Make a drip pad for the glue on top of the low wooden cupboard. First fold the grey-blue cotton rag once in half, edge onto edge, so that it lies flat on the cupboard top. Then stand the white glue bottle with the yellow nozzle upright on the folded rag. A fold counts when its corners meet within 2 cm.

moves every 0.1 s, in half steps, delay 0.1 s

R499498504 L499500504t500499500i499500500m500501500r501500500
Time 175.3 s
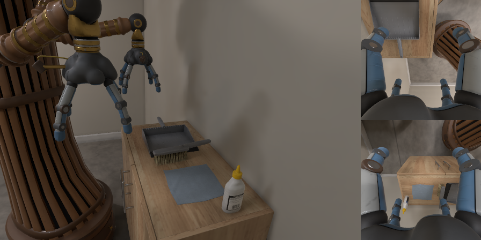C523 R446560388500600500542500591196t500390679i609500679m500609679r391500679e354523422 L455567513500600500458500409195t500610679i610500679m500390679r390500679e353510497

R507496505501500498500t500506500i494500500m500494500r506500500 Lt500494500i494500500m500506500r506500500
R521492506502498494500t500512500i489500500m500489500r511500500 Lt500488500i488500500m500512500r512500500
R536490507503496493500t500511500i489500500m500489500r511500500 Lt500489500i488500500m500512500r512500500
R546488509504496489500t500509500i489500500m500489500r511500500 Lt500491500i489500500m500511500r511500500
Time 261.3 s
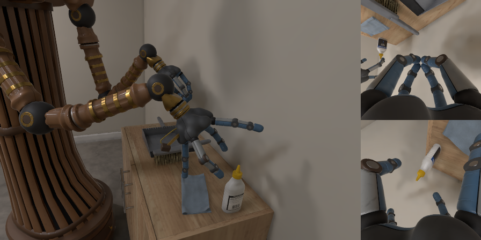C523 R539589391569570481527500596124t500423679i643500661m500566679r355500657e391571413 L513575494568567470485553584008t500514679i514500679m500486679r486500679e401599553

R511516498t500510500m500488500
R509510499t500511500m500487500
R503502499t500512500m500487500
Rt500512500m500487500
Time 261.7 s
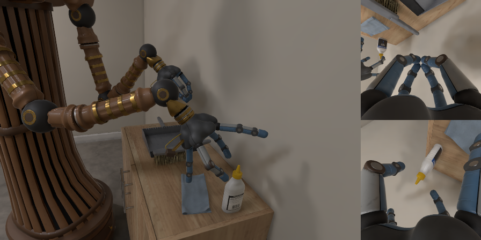C523 R542593390569570481527500596098t500435679i643500661m500552679r355500657e393570413 L514575494568567470485553584008t500514679i514500679m500486679r486500679e401599553

Rt500513500m500487500
Rt500513500m500494500
Rt500513500m500495500
Rt500513500
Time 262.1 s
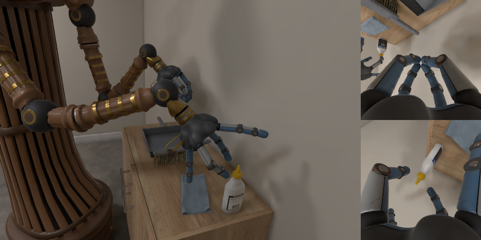C523 R542593390569570481527500596068t500451679i643500660m500538679r355500657e393570413 L513575494568567470485553584008t500514679i514500679m500486679r486500679e401599553

Rt500502499m500494498r500500501
Rt500504498i500500499m500491497r502500502
R500500500t500504500i503500497m500499500r500500501
R507506498t500505499i503500497m500498499r501500501
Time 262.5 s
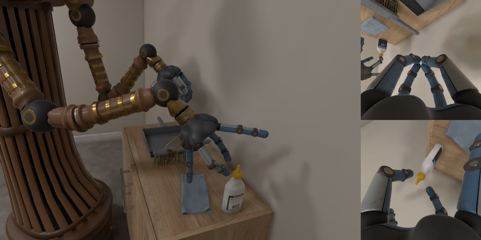C523 R542593390569570481527500596054t500459678i642500661m500533678r354500658e393570413 L513575494568567470485553584008t500514679i514500679m500486679r486500679e401599553

R514512497t500499501i506500495m500504502r499500499
R519516496t500499500m500502500
R519520494t500503499i504500497m500498499r501500501
R519520494t500501500i502500498m500501500r499500499
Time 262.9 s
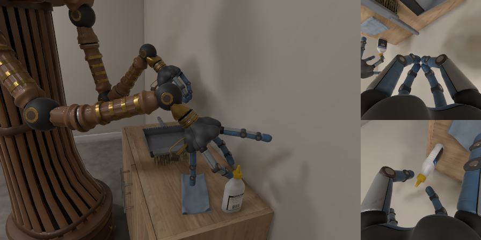C523 R546596389569570481527500596052t500462679i644500660m500534679r355500658e395568413 L513575494568567470485553584008t500514679i514500679m500486679r486500679e401599553

R519518496i501500499m500499500
R516516498t500502500i499500501m500496499r502500502
R510512497t500506498i494500505m500491497r508500506
Rt500507497i493500506m500490496r508500506
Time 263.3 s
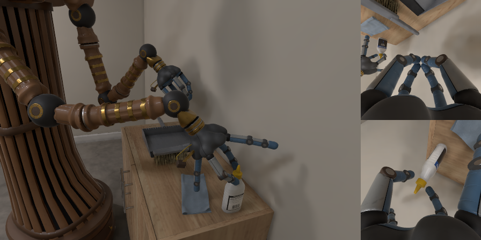C523 R551600388569570481527500596049t500464678i645500658m500532678r354500658e399564414 L513575494568567470485553584008t500514679i514500679m500486679r486500679e401599553

Rt500499501i502500498m500505502r498500498
hold
R498498499t500499502m500502503
Rt500503501
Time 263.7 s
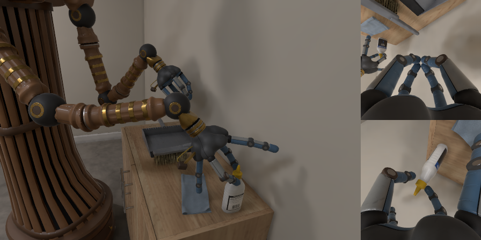C523 R551601388569570481527500596045t500467678i644500660m500531678r357500660e399564414 L513575494568567470485553584008t500514679i514500679m500486679r486500679e401599553

Rt500504500
Rt500505500m500495500
Rt500505500m500495500
Rt500505500m500495500
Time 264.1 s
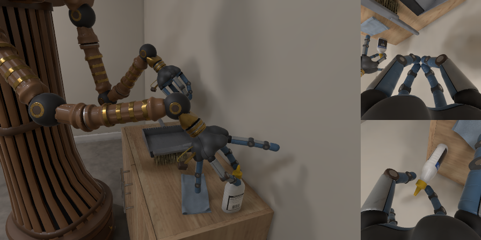C523 R551601388569570481527500596038t500470679i646500658m500528679r355500658e399564414 L514575494568567470485553584008t500514679i514500679m500486679r486500679e401599553

Rt500505500m500495500
Rt500505500m500499500
Rt500505500
Rt500501500m500498499
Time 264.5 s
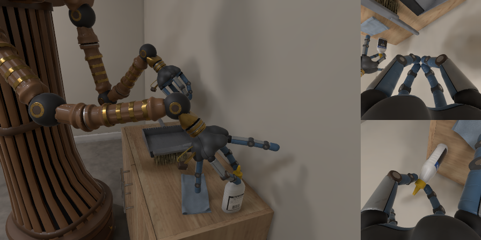C523 R551601388569570481527500596028t500476679i646500658m500524679r355500658e399564414 L513575494568567470485553584008t500514679i514500679m500486679r486500679e401599553

Rt500502498i498500502m500491496r501500501
Rt500504497i493500506m500486494r507500506
Rt500507496m500486493
Ri492500506m500488494r508500506
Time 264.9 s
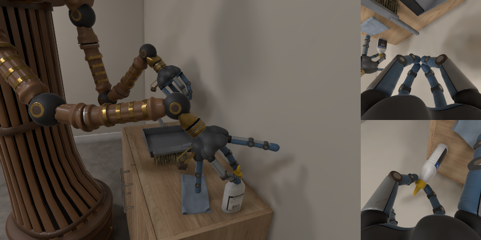C523 R551601388569570481527500596026t500477679i644500659m500522679r356500659e399564414 L513575494568567470485553584008t500514679i514500679m500486679r486500679e401599553

Rt500508496i492500506m500489495r508500506
Ri492500506r508500506
Ri492500505r508500505
R496492500i492500505r508500505
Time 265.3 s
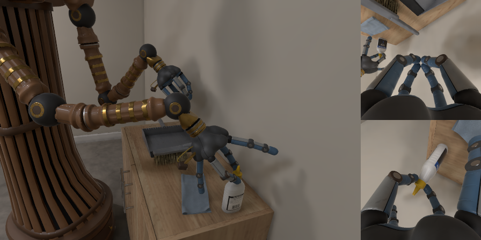C523 R551601388569570481527500596025t500477678i634500667m500522678r366500667e399564414 L513575494568567470485553584008t500514679i514500679m500486679r486500679e401599553

R492478503i492500505r508500505
R489462507i492500505r508500505
R483450511i492500505r509500505
R472450517
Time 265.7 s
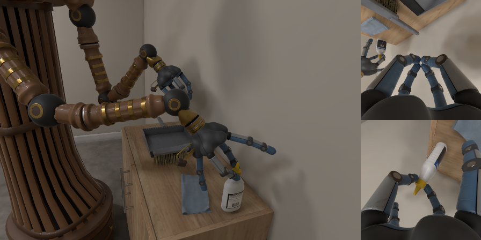C523 R550597389569570481527500596025t500477678i625500673m501522679r375500673e398565413 L514575494568567470485553584008t500514679i514500679m500486679r486500679e401599553

R456464526500498500500
R441482537500496500500
R430492544500496500500i500500499r502500501
R427496545500496500500
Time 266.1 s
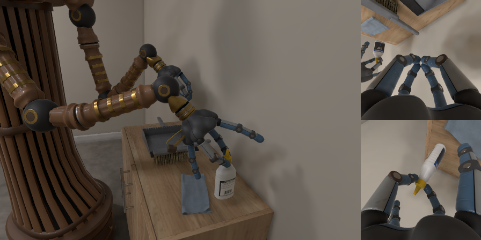C523 R541590394569570482525500597025t500477678i619500676m501522679r382500676e392571414 L513575494568567470485553584008t500514679i514500679m500486679r486500679e400599553

R430500544500496500500
R438506539500496500500i497500501m498489494
R458516527
R472524517
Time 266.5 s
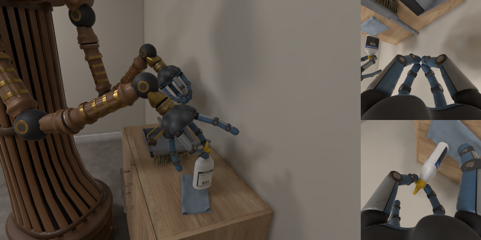C523 R526590404570569483523500597025t500477678i619500675m501522679r383500677e380581418 L513575494568567470485553584008t500514679i514500679m500486679r486500679e401599553

R481528512
R486522508
hold
R497498501
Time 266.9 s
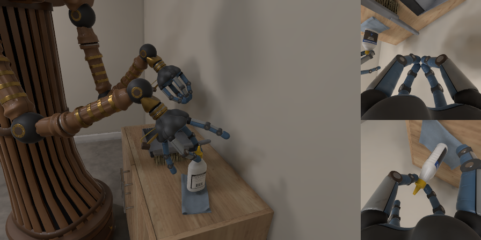C523 R522596406570570484522500597024t500477678i616500677m500521678r383500677e375585421 L514575494568567470485553584008t500514679i514500679m500486679r486500679e401599553

hold
hold
R497502501
R497508501
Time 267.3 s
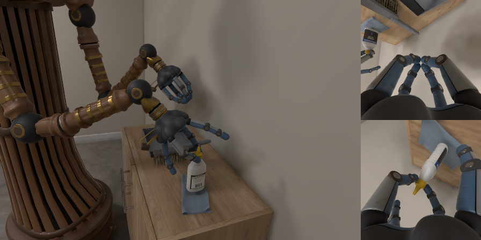C523 R522596406570570484522500597024t500477678i616500677m500521678r383500677e375585421 L514575494568567470485553584008t500514679i514500679m500486679r486500679e401599553

R497510501
R497510501
R496510500
R496510500
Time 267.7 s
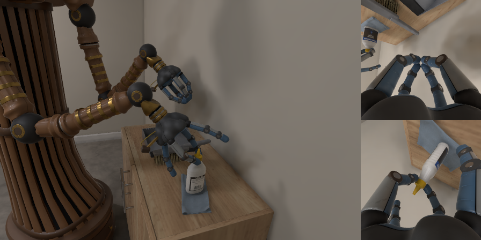C523 R522599407570570484522500597024t500477678i616500677m500521678r383500677e374586422 L513575494568567470485553584008t500514679i514500679m500486679r486500679e401599553

hold
hold
R497498501
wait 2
Rt500506497m499492496
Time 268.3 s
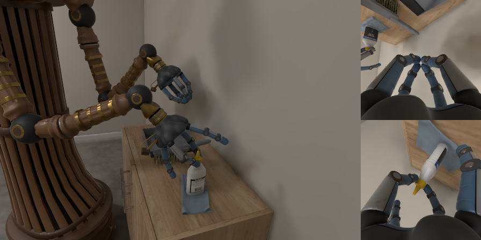C523 R522601407570570484522500597026t500477679i616500677m500522679r383500677e374586422 L513575494568567470485553584008t500514679i514500679m500486679r486500679e401599553

Rt500502499m500497499
Rt500499500m500501500
Rt500498500m500501500
Rt500498500m500502500
Rt500498500m500502500
Rt500495500i505500497m500506500r495500497
Rt500490500i516500491m500510500r484500491
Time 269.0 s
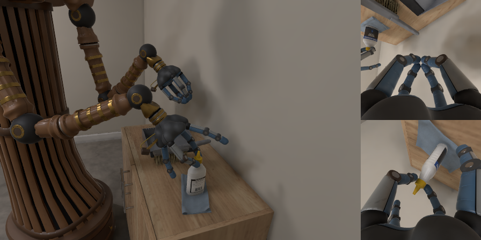C523 R522601407570570484522500597031t500474679i616500677m500525679r383500677e374586422 L513575494568567470485553584008t500514679i514500679m500486679r486500679e401599553

Rt500492500i521500488r479500487
Ri518500489m500507500r479500486
Ri513500491r486500489
Ri510500492r491500493
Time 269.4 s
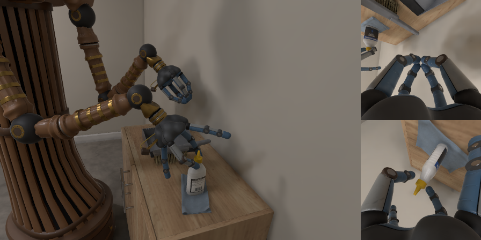C523 R522601407570570484522500597049t500466679i637500665m500534679r361500664e374586422 L513575494568567470485553584008t500514679i514500679m500486679r486500679e401599553

Rt500497500m500503500r495500496
R489488502t500492500m500508500
R477478504t500487500i502500498m500512500
R465466508t500490500
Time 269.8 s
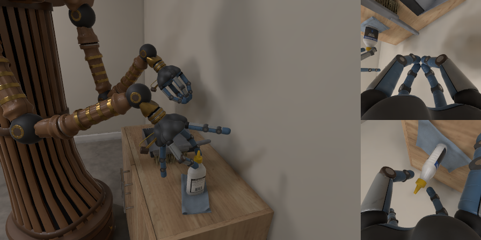C523 R520599407570570484522500597059t500461679i645500658m500539679r354500658e373587422 L514575494568567470485553584008t500514679i514500679m500486679r486500679e401599553

R458456510
R453452510
R451450511
R442442512
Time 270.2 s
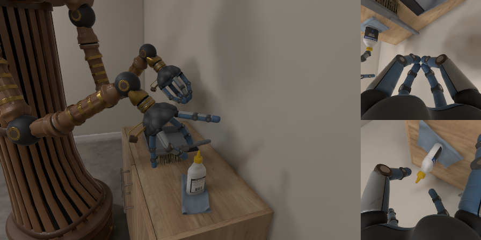C523 R511590409570569484522500597075t500453679i646500658m500547679r354500658e369589424 L513575494568567470485553584008t500514679i514500679m500486679r486500679e401599553

R434436516
R435436514
R442442512
R458456510
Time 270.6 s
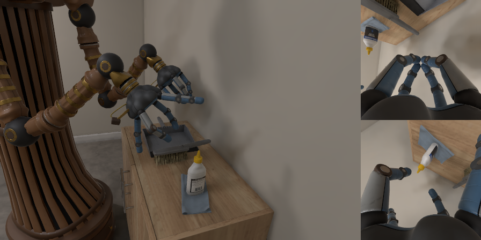C523 R497576412571569484522500597075t500453679i646500658m500547679r354500658e365591425 L513575494568567470485553584008t500514679i514500679m500486679r486500679e401599553

R472472506
R486486503
hold
hold
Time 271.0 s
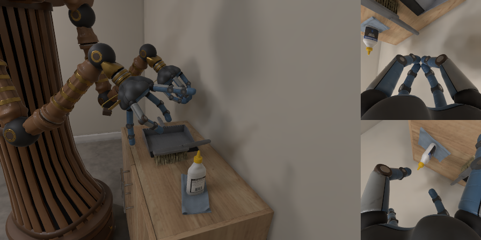C523 R492571413570569484522500597075t500453679i646500658m500547679r354500658e365591425 L513575494568567470485553584008t500514679i514500679m500486679r486500679e401599553

R497498501
hold
hold
hold
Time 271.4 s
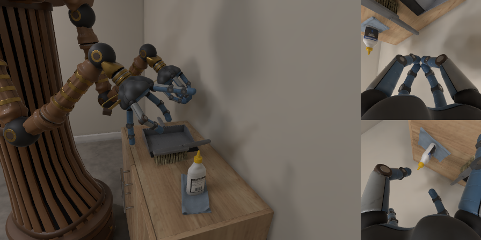C523 R492571413570570484522500597075t500453679i646500658m500547679r354500658e365591425 L513575494568567470485553584008t500514679i514500679m500486679r486500679e401599553

hold
hold
hold
hold
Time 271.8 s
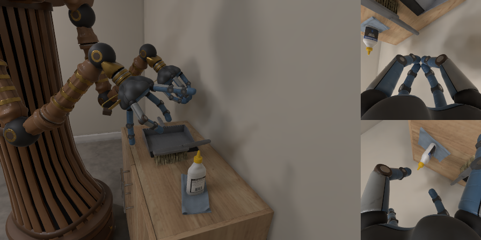C523 R492571413570570484522500597075t500453679i646500658m500547679r354500658e365591425 L513575494568567470485553584008t500514679i514500679m500486679r486500679e401599553

done
